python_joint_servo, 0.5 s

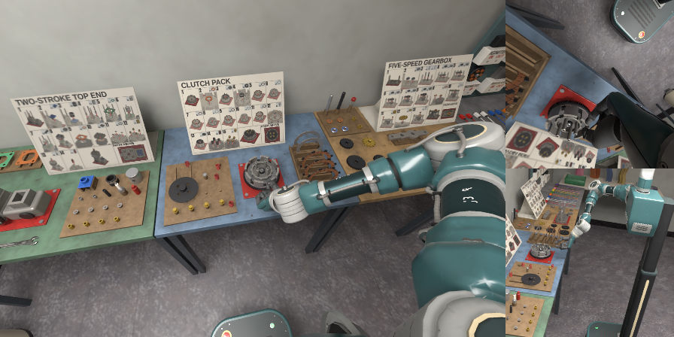R joints 76 49 -123 118 12 -53 -67, 501 -145 911, 96 2 -28, -28 18 -94, 0, tips 15 36 124, 16 58 126, 7 44 71, -10 41 63, -22 40 57. Torso joints 812. Base. Head -11 53. Camera 126 -18 1525, 59 -11 -80, -19 -98 0
arm.servo_j([1.329, 0.860, -2.148, 2.066, 0.203, -0.930, -1.169])
arm.gripper.move(0.000)
arm.move_thumb(0.015, 0.036, 0.124)
arm.move_index(0.016, 0.058, 0.126)
arm.move_middle(0.007, 0.044, 0.071)
arm.move_ring(-0.010, 0.041, 0.063)
arm.move_little(-0.022, 0.040, 0.057)
torso.move(0.812)
base.move(0.000, 0.000, 0.000)
head.move(-0.192, 0.924)

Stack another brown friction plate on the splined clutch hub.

arm.servo_j([1.257, 0.929, -1.964, 2.164, 0.177, -1.076, -0.799])
arm.gripper.move(0.008)
arm.move_thumb(0.015, 0.030, 0.124)
arm.move_index(0.015, 0.063, 0.126)
arm.move_middle(0.006, 0.044, 0.074)
arm.move_ring(-0.010, 0.040, 0.066)
arm.move_little(-0.021, 0.040, 0.059)
